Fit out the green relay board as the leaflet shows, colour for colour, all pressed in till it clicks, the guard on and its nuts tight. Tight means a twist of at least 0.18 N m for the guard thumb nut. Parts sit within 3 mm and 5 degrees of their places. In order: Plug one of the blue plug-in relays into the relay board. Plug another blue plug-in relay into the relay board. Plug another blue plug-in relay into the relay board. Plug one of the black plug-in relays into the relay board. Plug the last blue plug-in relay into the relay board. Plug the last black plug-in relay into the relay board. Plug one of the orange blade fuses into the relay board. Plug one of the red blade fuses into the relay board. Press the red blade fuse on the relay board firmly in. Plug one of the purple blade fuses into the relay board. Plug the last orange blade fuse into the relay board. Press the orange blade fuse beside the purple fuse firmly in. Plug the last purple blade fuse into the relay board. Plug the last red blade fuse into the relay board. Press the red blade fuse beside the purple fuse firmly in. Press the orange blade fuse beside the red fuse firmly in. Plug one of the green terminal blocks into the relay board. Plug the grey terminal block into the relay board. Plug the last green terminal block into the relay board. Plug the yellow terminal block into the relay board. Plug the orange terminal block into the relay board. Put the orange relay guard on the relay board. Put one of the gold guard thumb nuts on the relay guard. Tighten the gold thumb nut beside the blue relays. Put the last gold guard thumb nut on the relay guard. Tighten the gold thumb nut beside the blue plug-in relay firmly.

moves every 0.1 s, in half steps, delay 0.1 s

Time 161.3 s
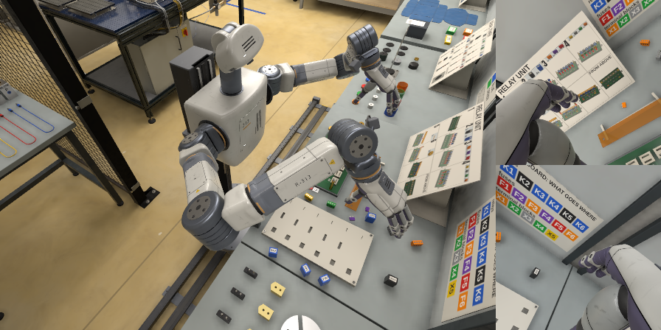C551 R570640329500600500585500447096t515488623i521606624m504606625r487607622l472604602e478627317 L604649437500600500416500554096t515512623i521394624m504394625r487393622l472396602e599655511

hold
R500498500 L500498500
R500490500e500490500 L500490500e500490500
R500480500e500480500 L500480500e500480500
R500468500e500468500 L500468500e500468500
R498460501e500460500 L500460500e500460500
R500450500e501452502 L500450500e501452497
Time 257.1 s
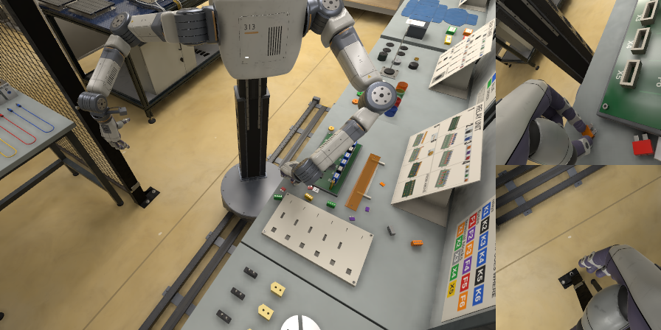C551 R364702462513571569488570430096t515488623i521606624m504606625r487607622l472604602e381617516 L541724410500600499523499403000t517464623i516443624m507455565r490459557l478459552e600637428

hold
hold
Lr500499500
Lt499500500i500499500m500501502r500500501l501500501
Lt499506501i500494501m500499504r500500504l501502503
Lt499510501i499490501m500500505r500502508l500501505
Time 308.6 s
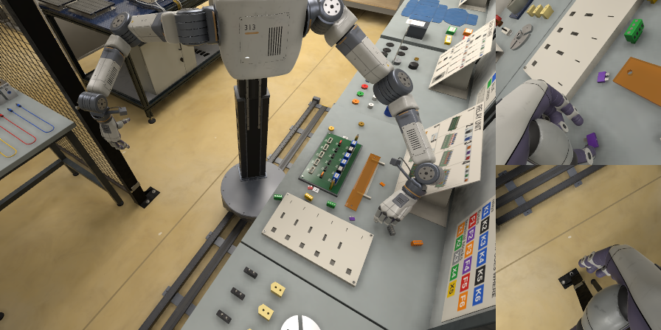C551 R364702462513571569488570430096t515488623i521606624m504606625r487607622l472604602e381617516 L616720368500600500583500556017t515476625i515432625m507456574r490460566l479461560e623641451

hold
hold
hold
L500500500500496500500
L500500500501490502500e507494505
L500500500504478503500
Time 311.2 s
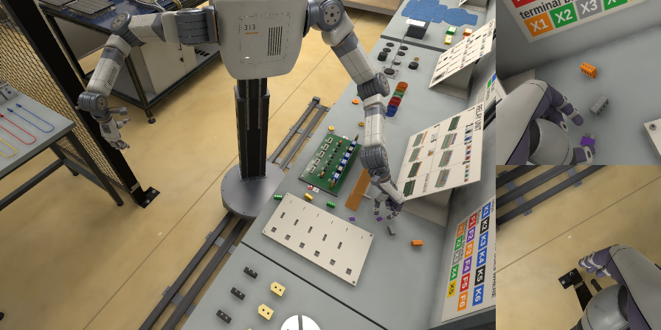C551 R364702462513571569488570430096t515488623i521606624m504606625r487607622l472604602e381617516 L617718369487594468407500537015t515475625i515432625m507456574r490460566l479461560e618660475

L497502502491426500500e433534457
L494504501491428500500
L493502499490432499500
L494510501492442498500
L496518500496456497500
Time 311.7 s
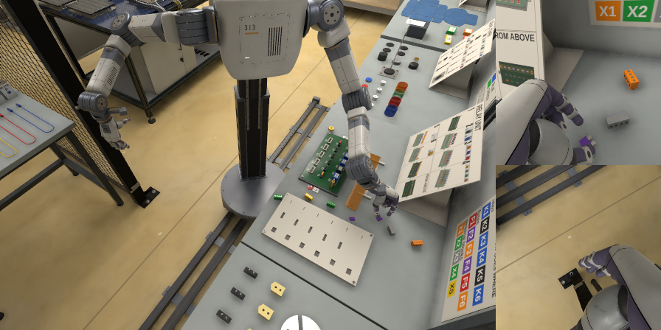C551 R364702461513571569488570430096t515488623i521606624m504606625r487607622l472604602e381617516 L617718369509590458403500477015t515475625i515432625m507456574r490460566l479461560e602668466

L497524499499474498500
L499524498499488498500
L500516500
L500506500500498500500
hold
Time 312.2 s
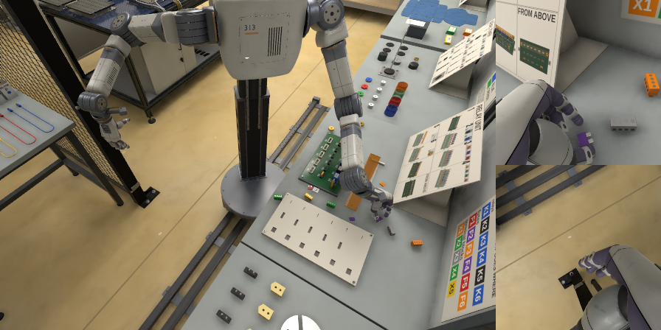C551 R364702461513571569488570430096t515488623i521606624m504606625r487607622l472604602e381617516 L617722369520589459410500457015t515475625i515432625m507456574r490460566l479461560e594669460

L500500500
hold
Li500499500
Lt500505501i500492502
Lt500518502i499480502
Lt500530500i500471500
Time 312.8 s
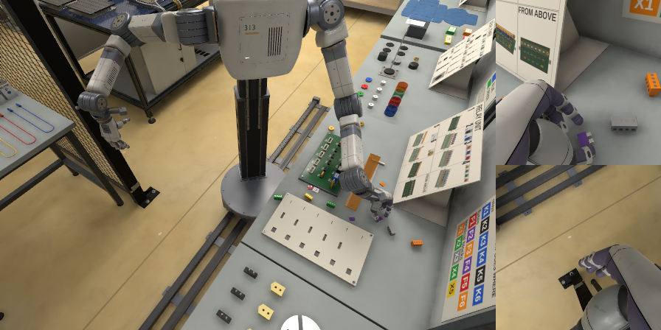C551 R364702462513571569488570430096t515488623i521606624m504606625r487607622l472604602e381617516 L617723369520589459410500456018t515476625i515430626m507456574r490460566l479461560e594669459

Lt500530497i500473496
Lt500520496i501483496
hold
hold
hold
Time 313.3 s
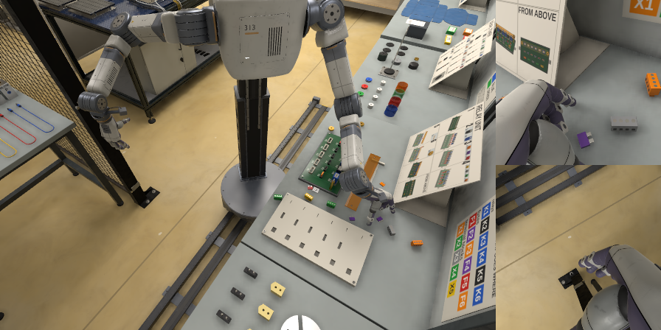C551 R364702462513571569488570430096t515488623i521606624m504606625r487607622l472604602e381617516 L617723369520589459410500457069t515511623i515397625m507456574r490460566l479461560e594669459

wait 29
Lt500498501i500501501
L499502498t501485501i500512501
L498504497t501484500
L496508497t500487498i500513495
L497512499t500491492i500512487
L500518500t500489485i500512483e501498497
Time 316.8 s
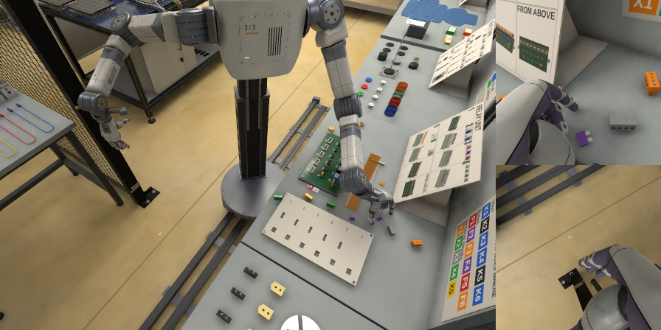C551 R364702462513571569488570430096t515488623i521606624m504606625r487607622l472604602e381617516 L617723369520589459410500457048t516496623i515410624m507456574r490460566l479461560e593669459

L500522500t501491486i501510488e500498496
L500520500t501489490i502510495
L498516501t501490496i501509499
L500510500t500493499i500505500
L500506500t500498500i500503500
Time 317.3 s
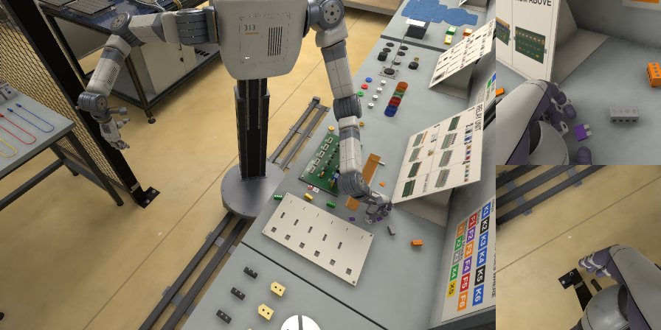C551 R364702461513571569488570430096t515488623i521606624m504606625r487607622l472604602e381617516 L617728369520589459410500456022t517479607i517429608m507456574r490460566l479461560e593669458

hold
L502504499
Lt499501500i500502500
Lt500498499i501504499m500500498r500500498l500500498
Lt500497499m500500497r500500497
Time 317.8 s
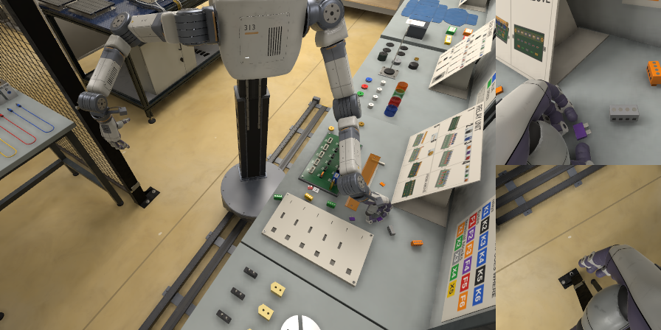C551 R364702462513571569488570430096t515488623i521606624m504606625r487607622l472604602e381617516 L617728369520589459410500457017t517477606i517433608m507456574r490460566l479461560e592669458

Lt500496499i501504498m500500497r500500497l501500497
Lt500496500i501504499m500500497r500500497
Lt500496500m500500497r500500497l501499497
L500500500i500503500m500500497r500500497
L500498500t500497500i500503500m500500497r500500497l500500498
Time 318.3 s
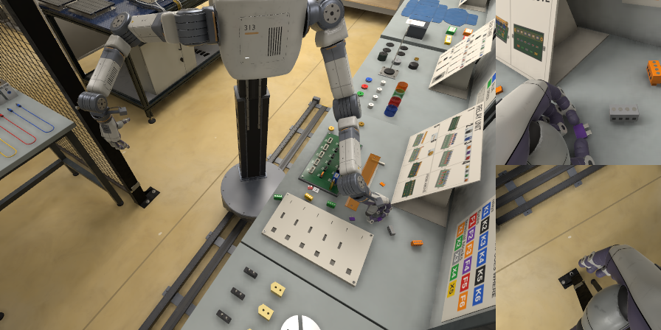C551 R364702462513571569488570430096t515488623i521606624m504606625r487607622l472604602e381617516 L617729369520589459410500457009t518471605i519439606m507456569r490460561l479460555e592669458

L500496500t500497500m500500497r500500497l500500498
Li500503500m500500497r500499498l500500498
L500494500t500499500i500503500l500499499
L500492500m500500501r499498500l500499500
L500490500m500500502r499499501l500500501
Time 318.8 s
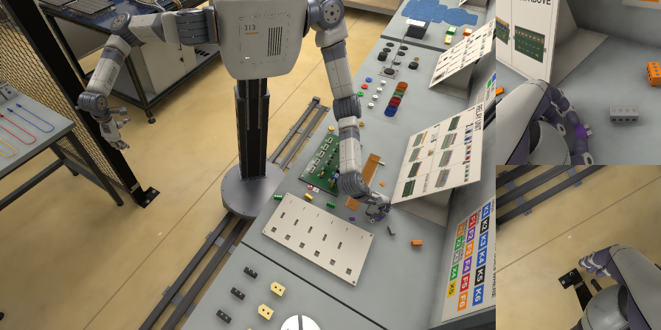C551 R364702462513571569488570430096t515488623i521606624m504606625r487607622l472604602e381617516 L617728369520589459410500457007t518469606i518439608m507456565r490459558l479460553e592669458

L500488500m500500502
L500484500
L500482500
L500484500
L500486500m500500501r500500501l500500501
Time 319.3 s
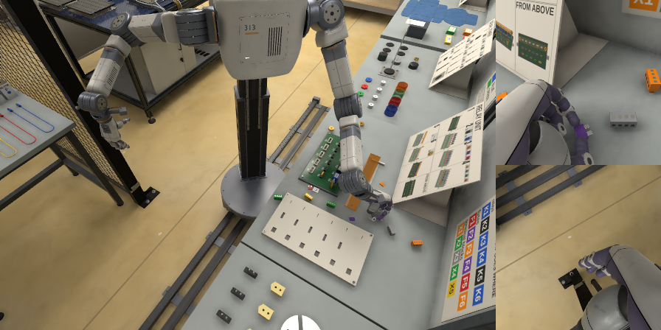C551 R364702462513571569488570430096t515488623i521606624m504606625r487607622l472604602e381617516 L617724369520589459410500457007t518470607i518440608m507456567r490459559l478460554e593669459

L500490500
L500494500
hold
hold
hold
L499492503501504502500t500498499i501504498
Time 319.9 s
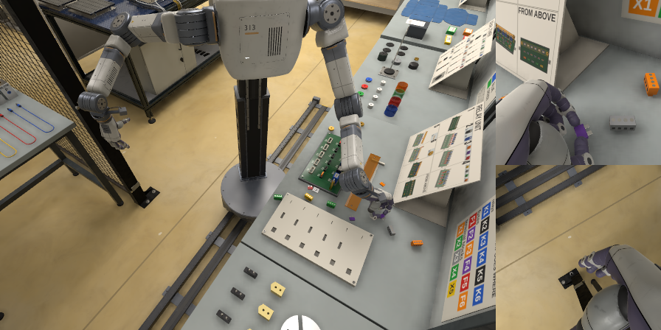C551 R364702462513571569488570430096t515488623i521606624m504606625r487607622l472604602e381617516 L617722369520589459410500457007t518470607i518440608m507456568r490459560l478460555e594669459

L499482507504508503500m500500499r500500499l501500499
L497458520509518504500t499496498i501506497m500500498r500499498l501499498
L495436532517532506500e555490541
L491422546524546507500m500500498e572482551
L488428557530556508500t500496497m500499498r500499499l500500499e577474556
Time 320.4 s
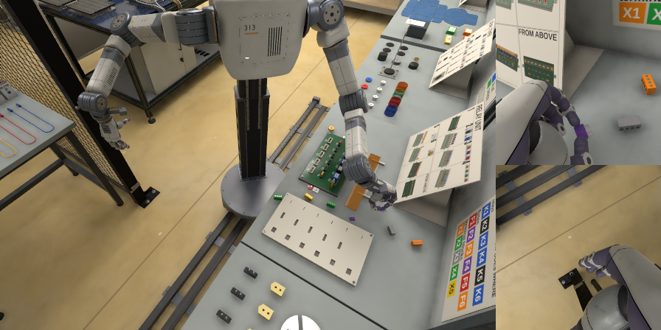C551 R364702461513571569488570430096t515488623i521606624m504606625r487607622l472604602e381617516 L616713374511593464404500471006t517469607i518440608m507456566r490458558l479459553e600669464

L486448561533560507500t500495497i501507497r500499498e573470553
L486468561536562503500t500494497i501508496m500499499l500500499
L484488562538564499500t500493496i502509495m500500499
L484496562537564496500t500492496i502510495r500500499l500499499
L481500561536562491500m500500499
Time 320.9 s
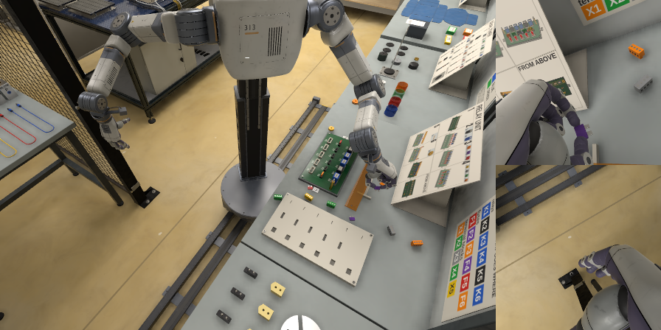C551 R364702461513571569488570430096t515488623i521606624m504606625r487607622l472604602e381617516 L611704390497600491403499522007t517469607i518440608m507455563r490457557l478459552e617662477

L480500562534562488500t500493496i501509495
L477502561532562484500t500496497i501507497
L478502563531562482500i501506497
L478504563528560480500t500497498m500500501r500500501l501501501e536462523
L476502564526560476500
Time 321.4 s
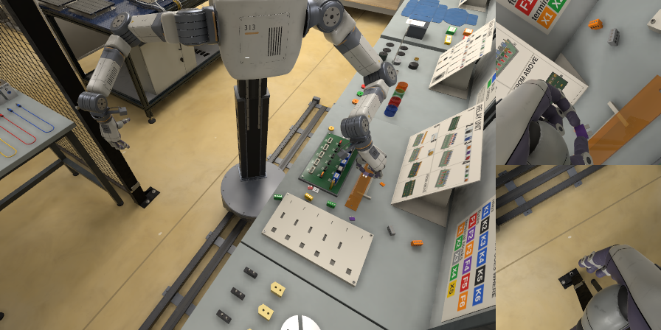C551 R364702462513571569488570430096t515488623i521606624m504606625r487607622l472604602e381617516 L607704406513598518427497568007t517469607i518440608m507455563r490457556l478458551e626654485

L474502565522560474500
L474502565520560470500
L476504568516562468500
L474504569512562468500
L475504571509560467500
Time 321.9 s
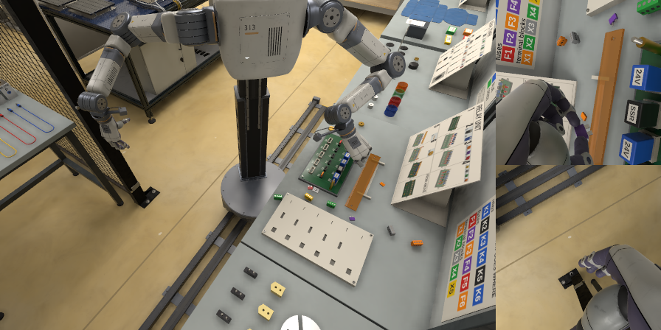C551 R364702461513571569488570430096t515488623i521606624m504606625r487607622l472604602e381617516 L602704422546587518470496595007t518469607i518440608m507455564r490457557l478459552e633646491

L476504573506560465500
L479504573501560465500
L479506573497560465500
L482516574494560464500t500495497i502507496
L482526574490558466500i502508496r500500499l500500499
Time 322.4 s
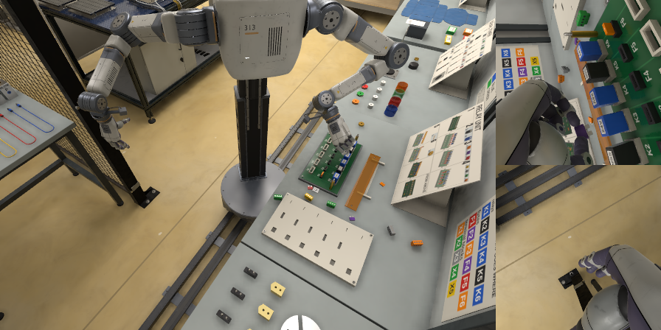C551 R364702462513571569488570430096t515488623i521606624m504606625r487607622l472604602e381617516 L598704439572568488520496598007t518469607i518440608m507455564r490457557l478459552e637639501

L484540566489552472500t500494496i502509495m500500499e503486526
L487548555487544477500i501508496l500499499
L492550534491532484500
L494546522495518491500t499496498i500506497
L497530506498508497500t499497498
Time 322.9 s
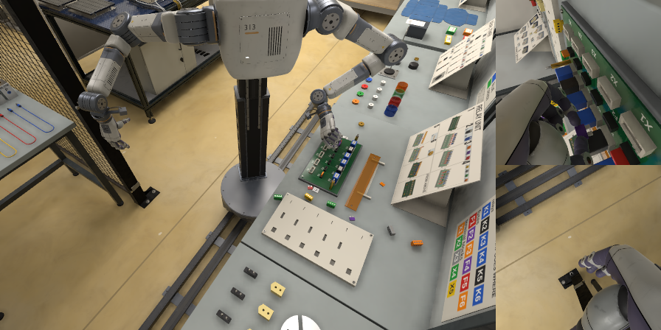C551 R364702462513571569488570430096t515488623i521606624m504606625r487607622l472604602e381617516 L595714451574550456553496584007t518469607i519440608m507455563r490457556l478458551e637637508

L498516501500502500500m500500501l500501501
Lr500500501
L502502499
hold
hold
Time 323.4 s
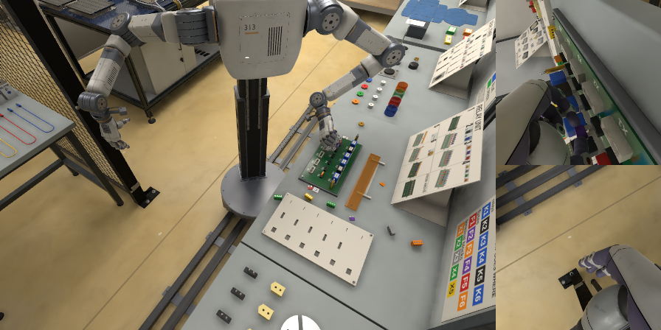C551 R364702462513571569488570430096t515488623i521606624m504606625r487607622l472604602e381617516 L594717451574550454555496583007t517469607i518440608m507455564r490457557l478459552e636639508

L500500500
L498502501498498501500
L497504499497494502500
L497506499497494502500
L500506500
L500506500
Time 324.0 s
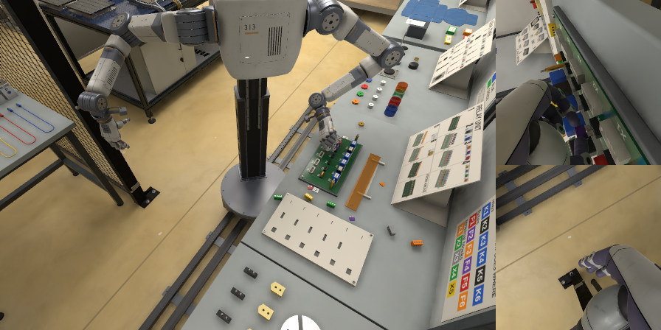C551 R364702462513571569488570430096t515488623i521606624m504606625r487607622l472604602e381617516 L594718451574550455553498585007t517469607i518440608m507455564r490457557l478459552e635640508

L500506500
L500506500
hold
Lt501496497i501507496l501500500
Lt502495497i502508496r500500499
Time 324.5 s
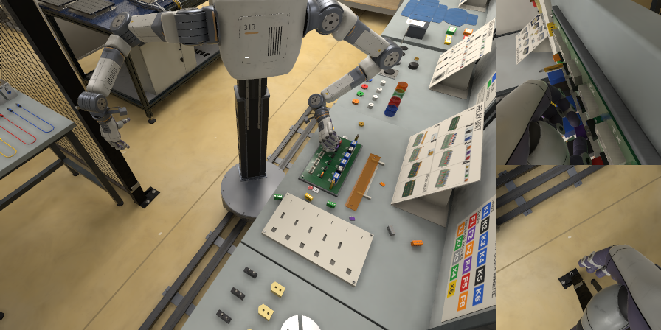C551 R364702462513571569488570430096t515488623i521606624m504606625r487607622l472604602e381617516 L594719451574550455552498585007t516469607i518440608m507455564r490457557l478459552e635641508

Lt502494496m500500499
Lt502491495i502511494
L501504502t503486492i503516490m500500501
L501506502498498501500t503481489i504519487m500500501
L501512502497498502500
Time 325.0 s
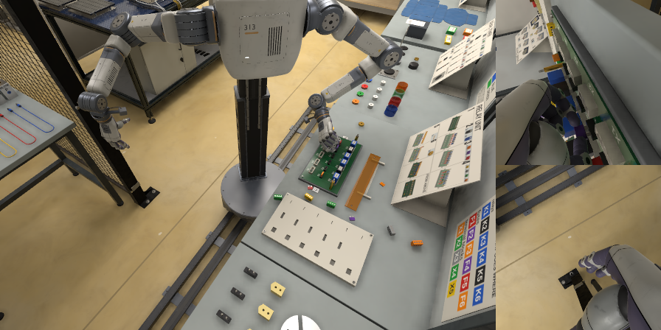C551 R364702462513571569488570430096t515488623i521606624m504606625r487607622l472604602e381617516 L594719451574550455552498585006t516469607i518440608m507455563r490458557l478459552e635641508

L501516502497498502500i504520487m500500499l500499499
L501518502497498502500
Lr499499499
L501512502
hold
